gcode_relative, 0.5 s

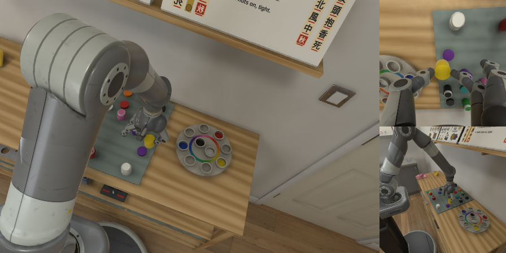R 526 -58 117, 0 0 -100, 9 100 0, 36, tips 0 -31 176, 30 95 176, 0 28 178, -30 95 176. Base. Camera 85 -201 926, 57 1 -82, 29 -94 19

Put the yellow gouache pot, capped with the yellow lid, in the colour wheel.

G91 G1 X16.3 Y-94.8 Z0.5 A-0.2 B-0.1 C0.0 S20.7
